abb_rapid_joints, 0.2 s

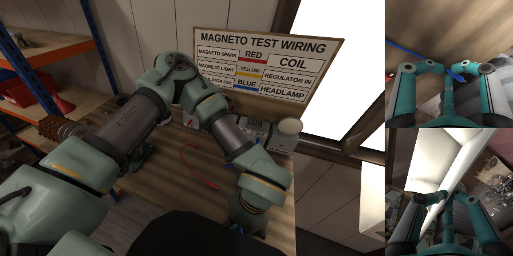R joints 156 64 -134 80 -128 148 -49, 389 -524 322, 0 0 -100, -100 2 0, 0, tips 0 -11 146, 4 2 146, -5 2 145. L joints 101 2 -111 126 -116 79 -6, 297 -31 1, 1 0 -100, -28 -96 0, 15, tips 0 14 133, 15 -9 132, -13 -8 133. Torso joints 305. Base. Head 23 42. Camera 103 29 507, 69 29 -67, 38 -92 0
T_ROB_R: MoveAbsJ [156.5,64.0,-134.0,79.8,-128.2,147.5,-49.2], vmax, fine, tool0;
T_ROB_R: g_MoveTo 0.0;
T_ROB_R: Set_thumb [0.0,-10.8,145.7];
T_ROB_R: Set_index [4.4,2.2,145.7];
T_ROB_R: Set_middle [-5.0,2.3,145.3];
T_ROB_L: MoveAbsJ [101.3,2.2,-111.1,125.8,-115.7,79.2,-6.3], vmax, fine, tool0;
T_ROB_L: g_MoveTo 14.8;
T_ROB_L: Set_thumb [0.0,13.7,133.4];
T_ROB_L: Set_index [15.1,-9.0,131.6];
T_ROB_L: Set_middle [-12.8,-7.6,133.5];
Set_torso [304.6];
Set_base [0.0,0.0,0.0];
Set_head [22.6,41.7];

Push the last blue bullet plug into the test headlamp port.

T_ROB_R: MoveAbsJ [156.6,64.0,-134.0,79.8,-128.2,147.5,-49.2], vmax, fine, tool0;
T_ROB_R: g_MoveTo 33.8;
T_ROB_R: Set_thumb [0.0,14.6,128.7];
T_ROB_R: Set_index [-26.6,-15.7,115.6];
T_ROB_R: Set_middle [25.7,-14.9,116.5];
T_ROB_L: MoveAbsJ [101.0,2.2,-111.3,125.7,-115.7,79.1,-6.3], vmax, fine, tool0;
T_ROB_L: g_MoveTo 8.6;
T_ROB_L: Set_thumb [0.0,11.5,130.8];
T_ROB_L: Set_index [10.5,-6.0,130.1];
T_ROB_L: Set_middle [-7.9,-4.7,129.9];
Set_head [22.5,41.7];
